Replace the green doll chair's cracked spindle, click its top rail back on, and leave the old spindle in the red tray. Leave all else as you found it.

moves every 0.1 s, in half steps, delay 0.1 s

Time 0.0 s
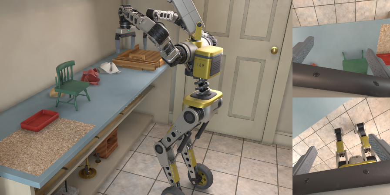C524 R511628746500600500563500578110e560587797 L474614665500600500437500422110e515577609

hold
R499504503502500503500
R498510511508502509500
R496518519515504516500
R495524525519504521500
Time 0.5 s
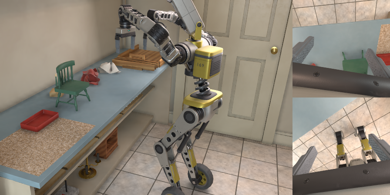C524 R511629747495600504564500577110e560587798 L474614665500600500437500422110e515577609

R495526529521504525500
R495526529524504525500
R495526529524504525500
R494526528524504525500
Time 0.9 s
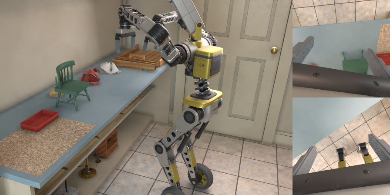C524 R509635754477595521566499575110e564585800 L474614665500600500437500422110e515577609

R495526529524504525500
R495524529524504525500
R495524529522504526500
R494522528521504525500
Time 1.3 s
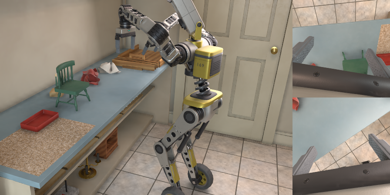C524 R508641760461583538569499573110e566584801 L474614665500600500437500422110e515577609

R496518524519504521500
R499514517515504516500
R499510510508502509500
R499504503504500502500
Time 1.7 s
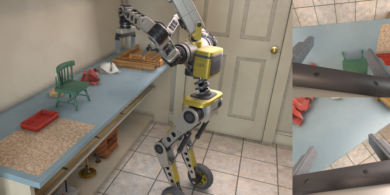C524 R508645765450571550571500571110e565583800 L474614665500600500437500422110e515577609

hold
hold
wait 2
L498502501502498499500
L496504501508494497500
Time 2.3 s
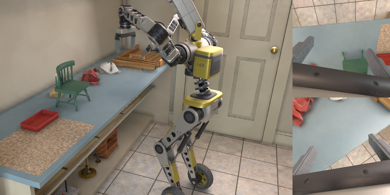C524 R508645765450571550571500571110e564583799 L474614665500600500437500422110e515577609

L494506502512490497500e491522487
R500500500 L491510504516486495500e486530485
L487512506519484492500e483536485
L485514510521482489500e480544484
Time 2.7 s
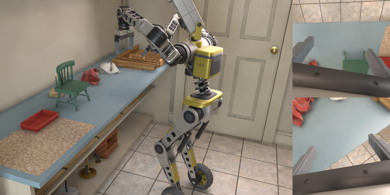C524 R508645765450571550571500571110e564583799 L472615666503599510444510418110e513584606

Re503494498 L484516515525478486500e476550485
L483520521528476484500e471558485
L481520526527476480500e465564490
L480522535527476475500e457568497
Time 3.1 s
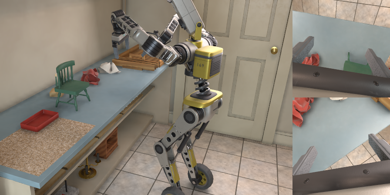C524 R508645765450571550571500571110e565582799 L469619669510595528459530414110e508593603

L479520545529478471500e453570504
L481518555528480470500e449570514
L483516566525480465500e444570524
L486514578521482463500e440566536
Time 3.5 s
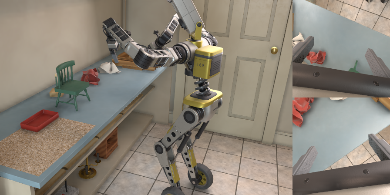C524 R508645765450571550571500571110e565582799 L464623678522584550482554418110e498608604

L493508588517488460500e436558549
Re499496498 L498502597512492459500e437552560
L504498605507494460500e438540569
L514492613501496461500e440528580
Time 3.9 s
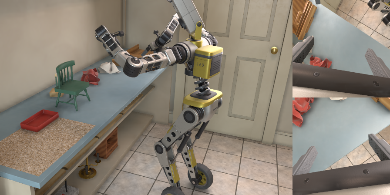C524 R508645765450571550571500571110e565582799 L462625697540567563510565425110e484621615

L520490616495496463500e443518589
L523488616488496467500e450508595
L524492618482496469500e456492598
L529494617477494472500e462480603
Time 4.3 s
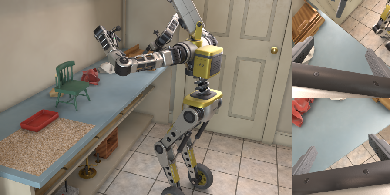C524 R508645765450571550571500571110e565582799 L466623723555556562529557423110e471626635

L529498615471492478500e473472601
L530504609469488485500e481466599
L530506605468486487500e493460595
L529510596467484493500e500456588
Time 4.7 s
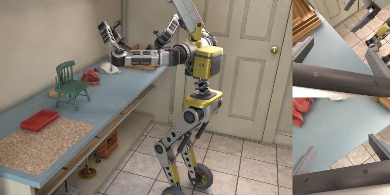C524 R508645765450571550571500571110e565582799 L473622748562558553542533415110e465620658

L526510588468482499500e507454581
L525508579472482504500e513452575
L523510568473482506500e518454567
L518508560475480509500e522456560
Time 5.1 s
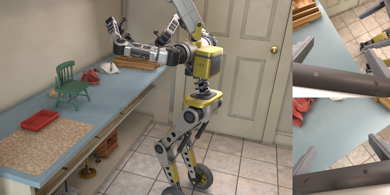C524 R508645765450571550571500571110e565582799 L479624768558568545553510416110e466609678

L514506551479482511500e524460551
L511504543483482511500e524464544
L508502535488484510500e523468535
L507502529489486509500e519474529
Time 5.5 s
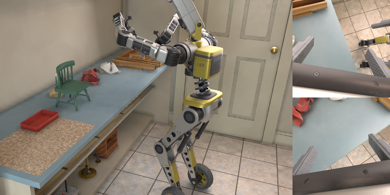C524 R508645765450571550571500571110e565583799 L483626781545580539565500424110e473599692

L505500523493490507500e515480523
L503500515494492506500
L500500507
L499498503
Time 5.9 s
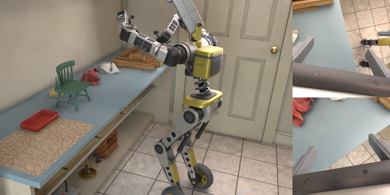C524 R508645765450571550571500571110e565582799 L484626785538585537571500429110e475596696

hold
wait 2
B500500504
B500500509
B500500514
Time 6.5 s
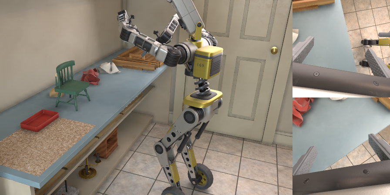C524 R507645765450571550570500571110e564582799 L484626785538585538571500429110e475596695

L500500500 B500500519
B500500525
L499500498 B500500530
L499500498 B500500534
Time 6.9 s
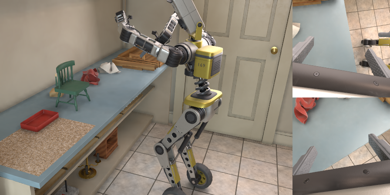C524 R504645760447571547566500575110e559582797 L479626779535585540575500434110e476596689

B500500538
B500500543
R499500498 B500500548
L499500498 B500500552
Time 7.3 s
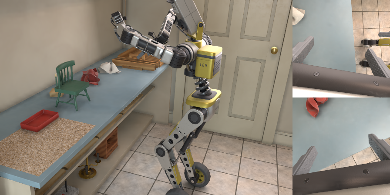C524 R497645750442571540557500582110e548582794 L471626766531585544582500443110e478596676

B500500556
B500500560
B500500563
B500500566
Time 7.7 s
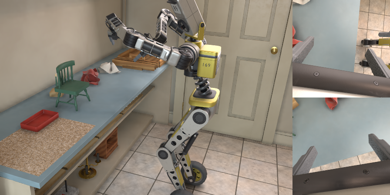C524 R490645735436571530542500591110e532582786 L461626746523585548591500458110e484596658

B500500570
B500500573
B500500575
B500500577
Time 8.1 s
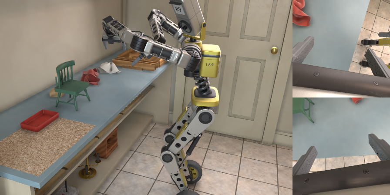C524 R485645714431571516522500598110e515582773 L454626719512585552598500478110e495596638

B500500579
B500500581
B500500582
L502500499 B500500583
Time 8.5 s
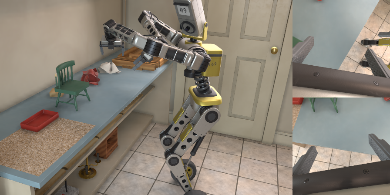C524 R485645690429571499498500600110e500582754 L454626687499585553600500502110e513596618

B500500584
L500500500500498500500 B500500585
B500500585
B500500585
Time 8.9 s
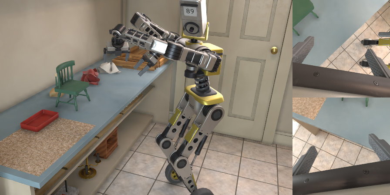C524 R492645662433571478469500595110e487582725 L463626650483585551595500532110e543596600

B500500584
R502500499 B500500583
B500500582
R500500500 B500500580
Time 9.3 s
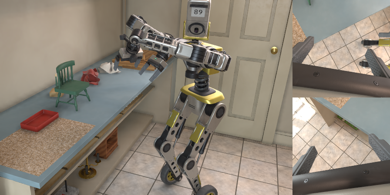C524 R504645642440571463448500585110e484582705 L478626624472585546585500553110e564596594

B500500578
B500500577
B500500575
B500500572
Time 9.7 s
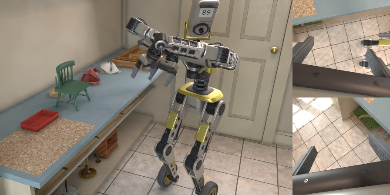C524 R520645624450571450429500570110e486582681 L500626600462585537570500572110e590596592

B500500568
B500500565
B500500562
B500500559
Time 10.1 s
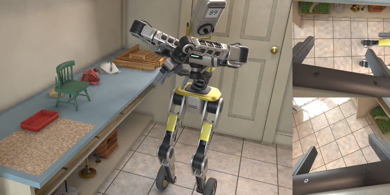C524 R540645611463571440414500551110e495582657 L526626584454585527551500586110e618596598

B500500555
B500500550
R498500501 B500500546
L498500501 B500500542
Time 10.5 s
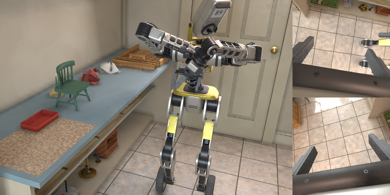C524 R554645606473571435408500538110e501582646 L544626576451585520538500593110e631596603

B500500537
B500500532
L498500501499502498500 B500500527
B500500523
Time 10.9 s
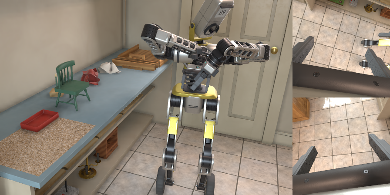C524 R566645603481571432403500526110e509582635 L560626572448585514526500597110e643596610

L499500498500500500500 B500500518
R497500499 L499500498 B500500512
B500500507
B500500502
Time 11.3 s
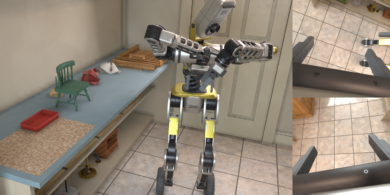C524 R571645602485571431402500521110e511582632 L566626571448585511521500598110e647596613

B502500496
B505500489
R500500500 B508500483
B510500477
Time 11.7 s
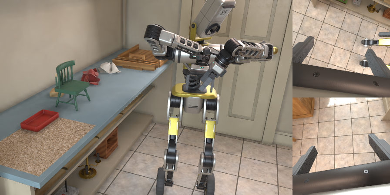C524 R569645602484571431403500523110e510582632 L564626571448585512523500597110e645596611

R500500500 L498500501 B513500471
B516499464
B519499458
B521499453
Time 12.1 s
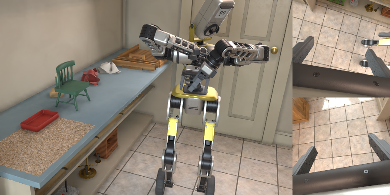C524 R560645598478571433405500531110e504582633 L552626568449585516531500595110e636596600

B523499448
L499500498 B525499443
R497500499 L497500499 B528499439
B530498435
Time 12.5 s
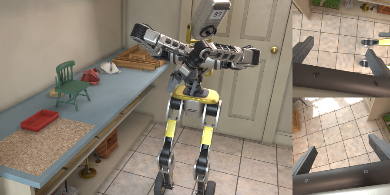C524 R539645592466571438412500548110e489582638 L526626564453585525548500588110e611596578

B531498430
L498500501 B532498427
B533497424
B535497422
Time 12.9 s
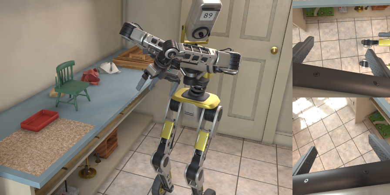C524 R517645591455571446423500564110e478582645 L498626566459585534564500577110e589596565

B536497420
B537497418
B537497417
R499500503 B537498417
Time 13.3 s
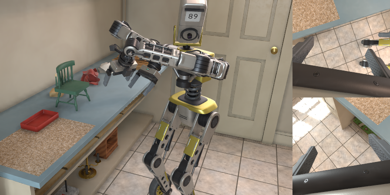C524 R488645595443571458441500581110e463582657 L464626575469585543581500559110e552596553

B537498417
B536497417
B536497418
B536497420
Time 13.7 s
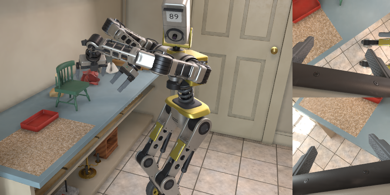C524 R457645609433571476466500594110e450582678 L429626597482585550594500534110e501596551

B535497422
B533498425
B532498428
B531498431
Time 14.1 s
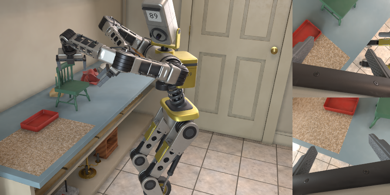C524 R436645627430571493490500599110e445582695 L405626622495585553599500510110e465596559

B529498434
R500500500 B527499439
B525499444
B523499449
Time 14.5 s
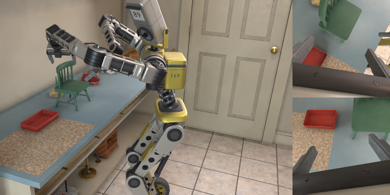C524 R421645645430571507509500600110e444582709 L390626646505585553600500491110e438596573

B521499454
B518499459
R501500497 B515499465
L501500497 B513500471
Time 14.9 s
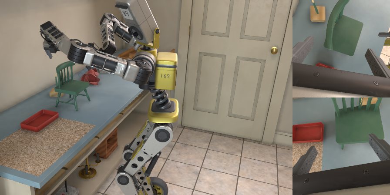C524 R414645658431571515522500598110e444582717 L383626663512585552598500478110e424596582

B510500478
B507500484
B504500490
L502498499
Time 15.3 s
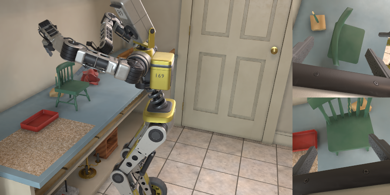C524 R411645665432571520529500596110e445582722 L380626672515585551596500471110e415596589

hold
hold
hold
R498502501500500500460 L498502501500500500460
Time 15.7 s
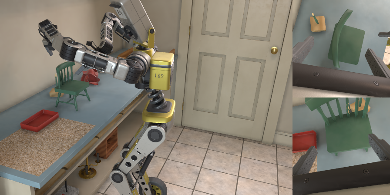C524 R411645666433571521529500596110e445582723 L380626673516585551596500471110e415596589

R487512509500500500460 L497514507500502500460
R472526516500502500460 L496530512500502500460
R458540523500502500460 L491546520500502500476
R449548528500502500460 L491554523500504500500
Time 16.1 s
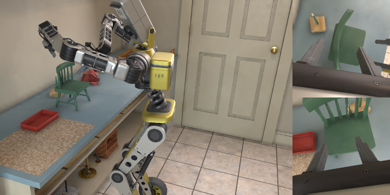C524 R407649668433571522530500595043e444586725 L380630675516585551595500470070e414599591

R446552530500502500486 L496552524
R446552530 L501546523500502500500
R446550530500502500500 L501540521
R448548527 L503534519
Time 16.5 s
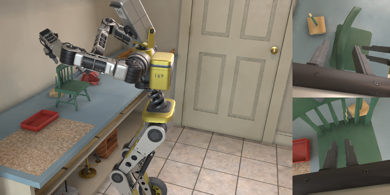C524 R394660675433571523531499595016e442594728 L379641680517585550595500468050e412604595

R462542518 L506528517
R476534511 L504524514
R487526506 L503522512
R494520502 L502518511e500500507
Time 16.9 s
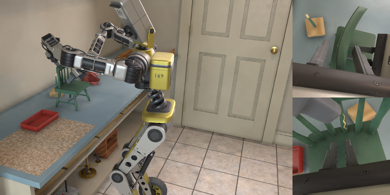C524 R387668679433571523532499595016e440598729 L380647683517585550595500468050e412607597

R497512499 L502510506
hold
L500502500
hold
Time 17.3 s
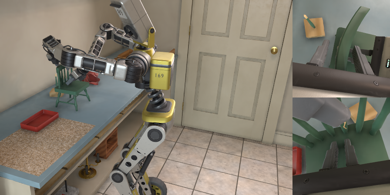C524 R386670679433570523532500595015e440600729 L380650685517585550595500468050e412607598

L499500498500500500460
L497500499500500500460
L498500501500500500460
L498500501500500500482
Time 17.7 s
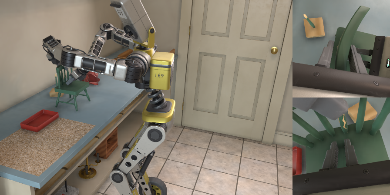C524 R386670679433570523532500595015e440600729 L380650685517585550595500468018e412607598

L498498501
L498492501
L498484501
L499472503
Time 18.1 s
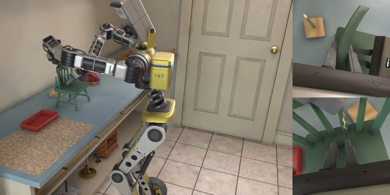C524 R386670679433570523532500595015e440600729 L380649685517585550595500467018e412606598

L501468502
L500458500
L497444495
L491442475
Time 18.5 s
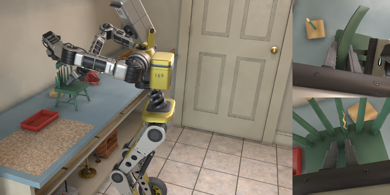C524 R386670679433570523532500595016e440600729 L380642685517585550595500468018e412603599

L486446452
L479458430
R503504501 L474472419e504486452
R509494499 L473476415e506488451
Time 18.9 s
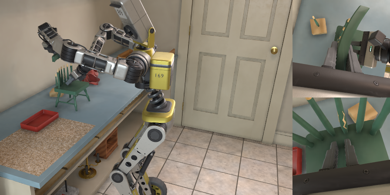C524 R386670679433570523532500595016e440600729 L377629673517585550595500468018e414598591

R518478498 L473474415e506492453
R521460499500502500500 L474474416e506494458
R519454497 L473476415e508494464
R511452502500504500500 L473476415
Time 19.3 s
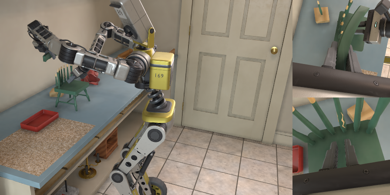C524 R390664679433571523533500595016e442595730 L371624654517585551595500468018e415597581

R500448507500506500500 L476474415
R494446509499508498500 L477474417
R489446509500508500500 L476478423
R488454510500508500500 L481482438
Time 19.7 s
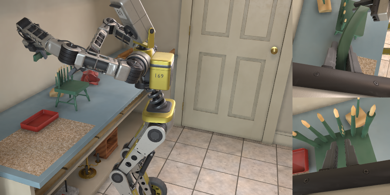C524 R390653680435571526537500593016e445590731 L365618635517585550595500468018e416596576

R489464509500506500500 L489488457
R493478504 L493494478
hold
hold
